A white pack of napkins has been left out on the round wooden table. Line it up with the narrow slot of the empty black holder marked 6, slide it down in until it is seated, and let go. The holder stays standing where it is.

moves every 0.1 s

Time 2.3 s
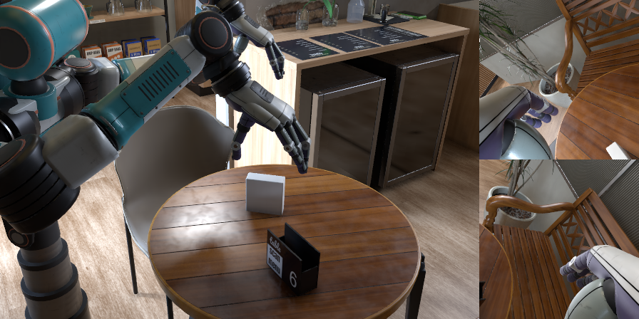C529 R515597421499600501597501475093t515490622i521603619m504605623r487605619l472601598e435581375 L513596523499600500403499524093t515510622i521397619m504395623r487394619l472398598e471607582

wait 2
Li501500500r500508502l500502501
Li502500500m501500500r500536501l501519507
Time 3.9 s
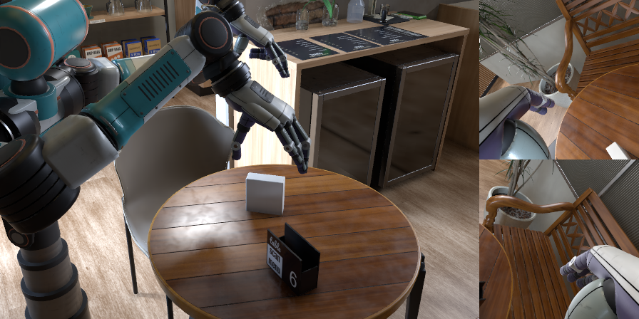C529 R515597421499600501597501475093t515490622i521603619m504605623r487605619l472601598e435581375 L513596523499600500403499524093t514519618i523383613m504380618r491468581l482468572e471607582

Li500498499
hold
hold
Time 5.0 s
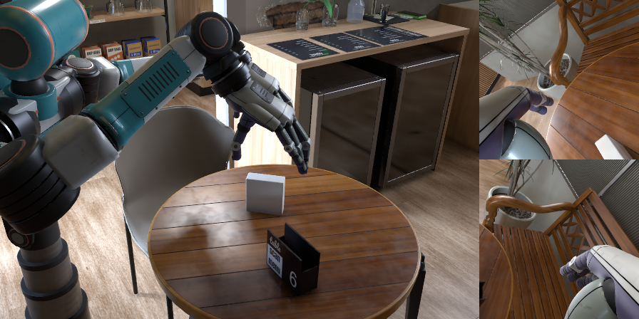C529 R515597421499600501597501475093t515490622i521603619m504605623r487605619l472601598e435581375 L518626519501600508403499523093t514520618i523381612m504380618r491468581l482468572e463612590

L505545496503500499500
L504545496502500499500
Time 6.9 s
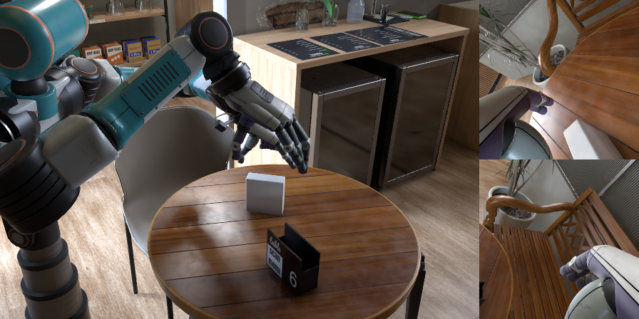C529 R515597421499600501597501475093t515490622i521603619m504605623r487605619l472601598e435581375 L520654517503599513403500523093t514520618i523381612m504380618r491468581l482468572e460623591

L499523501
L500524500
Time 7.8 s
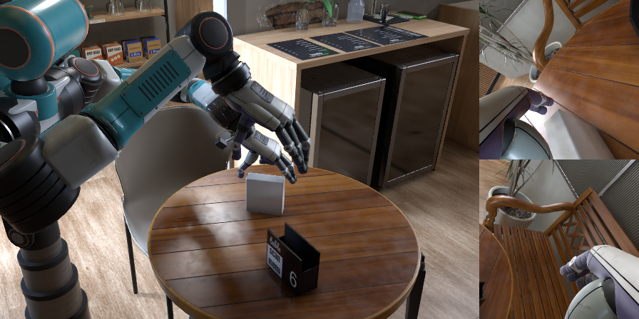C529 R515597421499600501597501475093t515490622i521603619m504605623r487605619l472601598e435581375 L520666517503599513403500523093t514520618i523381612m504380618r491468581l482468572e458627591

Lt501484505i501517508m502517505
Lt501476505i500517507m502519504r501501496l501500497
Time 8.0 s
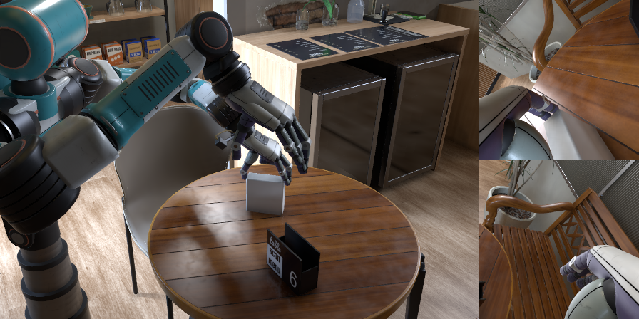C529 R515597421499600501597501475093t515490622i521603619m504605623r487605619l472601598e435581375 L520666517503599513403500523093t515509622i524395619m506395623r491468579l482468570e458627591

Lt500497501i500502501m501505501r500501499l500499500
Lt500493501i500504501r500500499
Lt501479502i499510503m500508501r500501497l501500499
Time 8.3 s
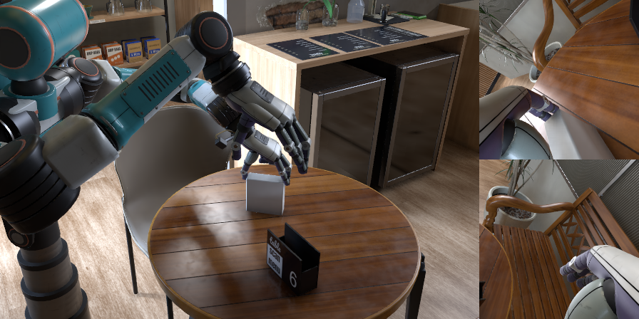C529 R515597421499600501597501475093t515490622i521603619m504605623r487605619l472601598e435581375 L520666517503599513403500523093t515508622i524396619m506397623r491469578l482467570e458627591

L499500500t502465500i499516504m500516501r500501496l502501496
Lt502462499i499518504m500518501r500501496
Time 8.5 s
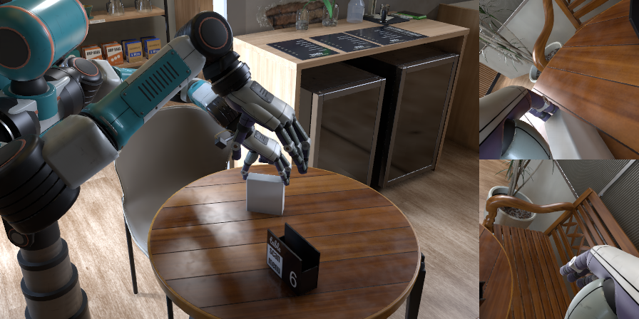C529 R515597421499600501597501475093t515490622i521603619m504605623r487605619l472601598e435581375 L520666517503599513403500523093t515506622i524396619m506398623r491469576l483468567e458627591

Lt502463499r500501496l502501496
Lt502465499r500501496l501501496
Lt502467500i499516504m499516501r500501496l501501496
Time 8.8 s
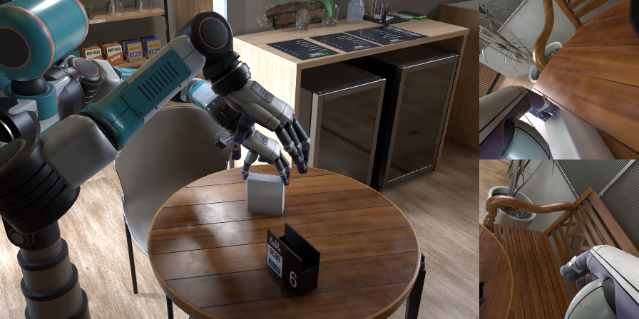C529 R515597421499600501597501475093t515490622i521603619m504605623r487605619l472601598e435581375 L520666517503599513403500523092t515505623i524397619m506398623r492470573l483469564e458627591

Lt502466499i499517504m499517501r500501496l501501496
Lt502465499r500501496l501500497
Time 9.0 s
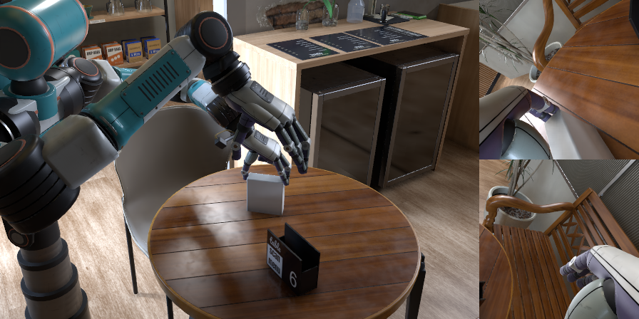C529 R515597421499600501597501475093t515490622i521603619m504605623r487605619l472601598e435581375 L520666517503599513403500523092t515505623i524397619m506398623r492471572l484470562e458627591

L500495499t502464499r500501496l500500497
L500485498500502500500r500501496
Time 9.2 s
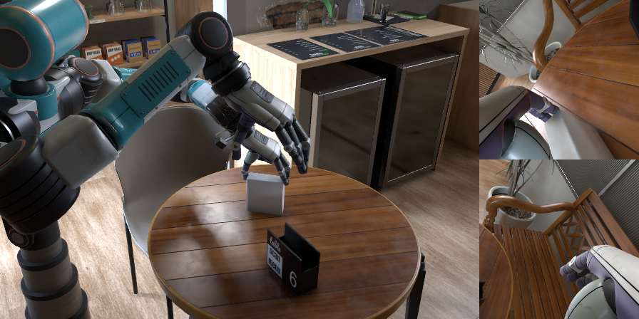C529 R515597421499600501597501475093t515490622i521603619m504605623r487605619l472601598e435581375 L520665517503599513403499523092t515505623i524397619m506399623r492471569l484470559e458627591

L502473493500505500500r500500496l500499498
L503466486500509500500
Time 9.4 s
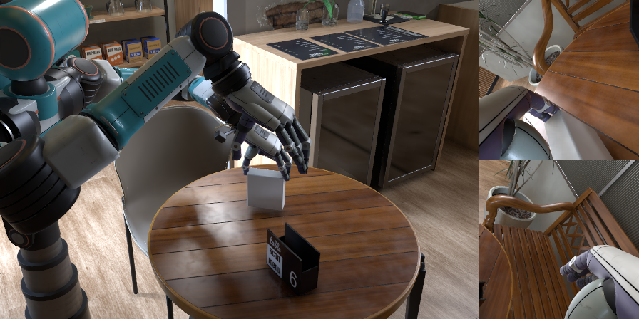C529 R515597421499600501597501475093t515490622i521603619m504605623r487605619l472601598e435581375 L520659516503599513404500527092t515505623i524397619m506399623r492472567l483470558e460626590

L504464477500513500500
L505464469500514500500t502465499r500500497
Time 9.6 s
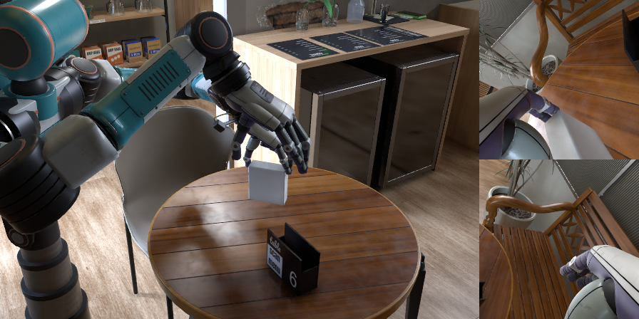C529 R515597421499600501597501475093t515490622i521603619m504605623r487605619l472601598e435581375 L521654513504599513406500533092t515505623i524397619m506399623r492472566l483469557e463624587

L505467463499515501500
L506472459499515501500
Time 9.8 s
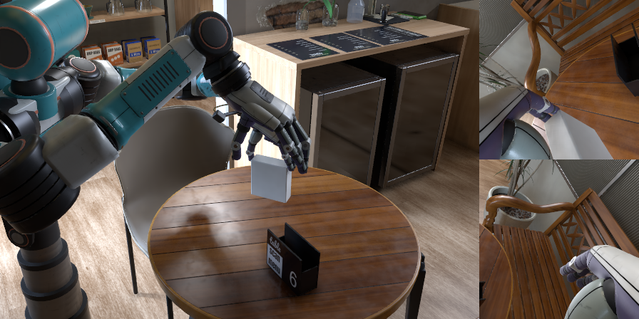C529 R515597421499600501597501475093t515490622i521603619m504605623r487605619l472601598e435581375 L523644503505599512411499546092t515505623i524397619m506399623r492472565l483469556e469623581

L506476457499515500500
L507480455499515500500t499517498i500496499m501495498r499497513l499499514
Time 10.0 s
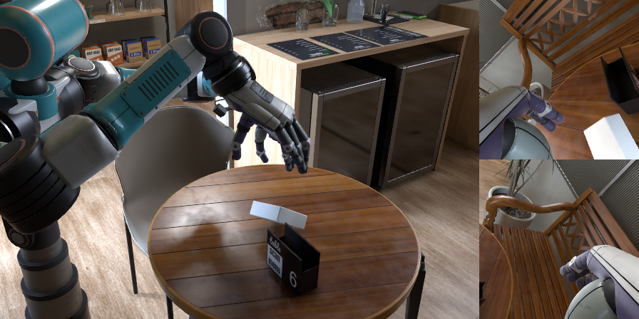C529 R515597421499600501597501475093t515490622i521603619m504605623r487605619l472601598e435581375 L524640496506599511416499554051t516478623i523411623m506412624r492472565l483469556e474622574

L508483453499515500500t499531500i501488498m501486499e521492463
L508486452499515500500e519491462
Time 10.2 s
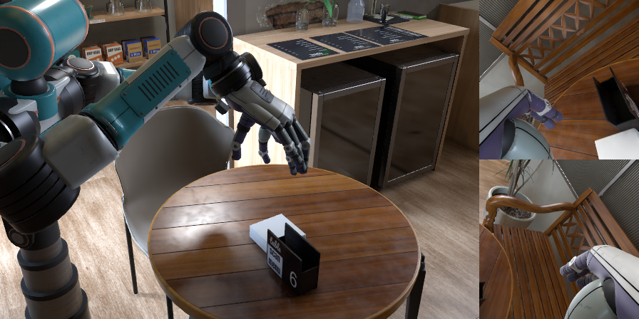C529 R515597421499600501597501475093t515490622i521603619m504605623r487605619l472601598e435581375 L526635483507599509424499565073t515494623i524406622m506406623r491470575l482469567e479620566

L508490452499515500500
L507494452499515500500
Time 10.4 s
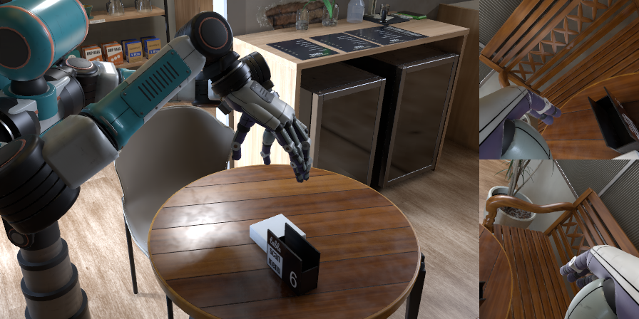C529 R515597421499600501597501475093t515490622i521603619m504605623r487605619l472601598e435581375 L528633472507599508433499574088t515504623i524401621m506400623r491469578l482468570e482618557

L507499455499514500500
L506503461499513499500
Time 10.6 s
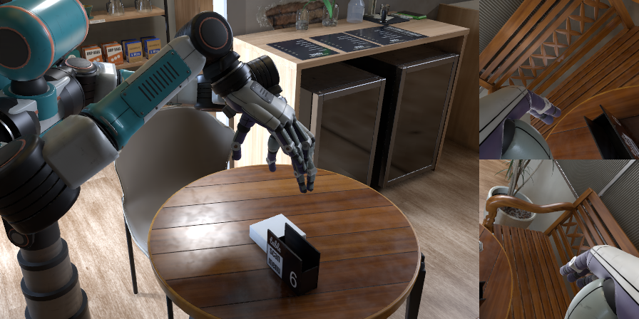C529 R515597421499600501597501475093t515490622i521603619m504605623r487605619l472601598e435581375 L529633462508599507441499581090t515505622i524401621m506400623r491468578l482468570e485618548

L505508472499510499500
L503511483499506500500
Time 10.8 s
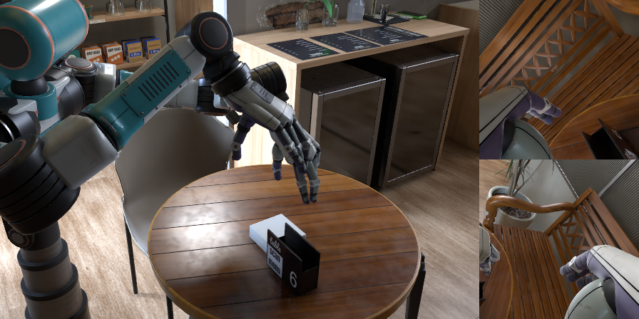C529 R515597421499600501597501475093t515490622i521603619m504605623r487605619l472601598e435581375 L530634455509599506448499585090t515505622i524401621m506400623r491468578l482468570e486618543

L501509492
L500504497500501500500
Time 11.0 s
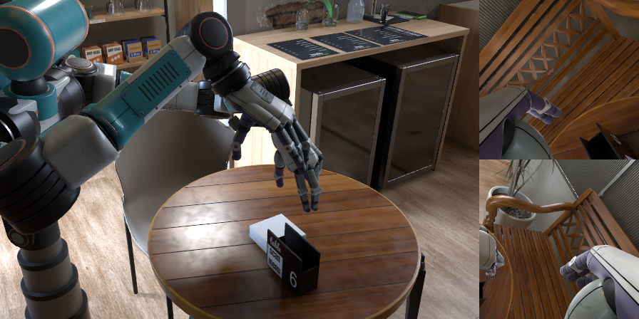C529 R515597421499600501597501475093t515490622i521603619m504605623r487605619l472601598e435581375 L531637453508599506450499587090t515505622i524401621m506400623r491468578l482468570e486619541

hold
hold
